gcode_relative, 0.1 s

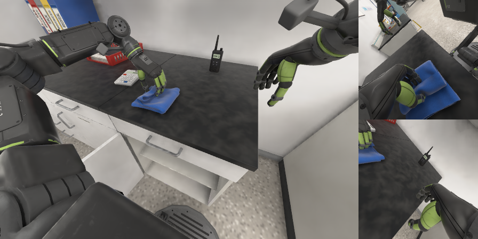R 450 -58 1014, 0 1 -100, 93 38 1, 62, tips 15 8 124, 21 85 126, 4 85 125, -13 86 122, -27 88 109. L 439 317 923, 0 0 -100, -5 100 0, 29, tips 15 -25 124, 21 -69 125, 4 -69 125, -13 -69 121, -28 -71 109. Camera 95 36 1195, 64 30 -71, 42 -91 0

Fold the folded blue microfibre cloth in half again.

T2 G91 G1 X-0.3 Y3.6 Z7.8 A0.0 B0.0 C0.0 S61.0
T2 M100 (thumb) 0.0 1.1 0.3
T2 M100 (ring) 0.0 -1.3 0.1
T2 M100 (little) 1.0 1.4 1.1
